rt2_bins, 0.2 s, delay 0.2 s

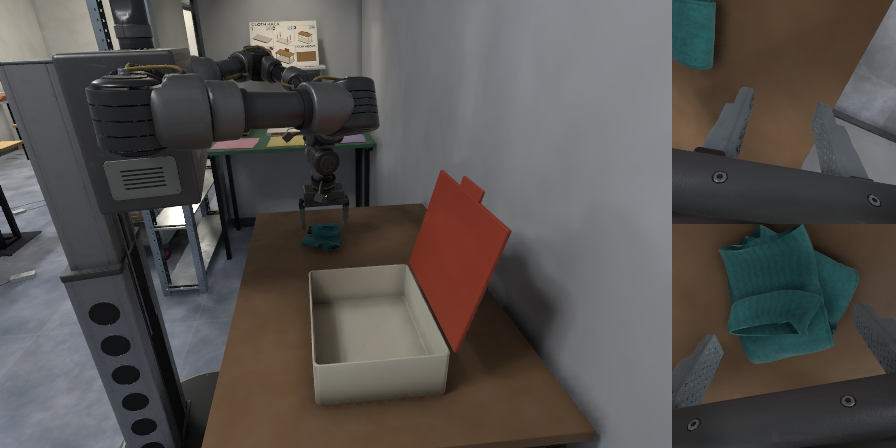R 428 105 62, 2 17 -98, -99 12 0, 109. L 449 300 141, -2 -26 -97, 7 96 -26, 49. Base. Camera 214 -906 546, 22 88 -43, 97 -25 -3

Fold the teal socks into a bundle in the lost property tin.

0 127 128 117 128 128 123 2 128 128 128 128 128 128 142 128 128 128
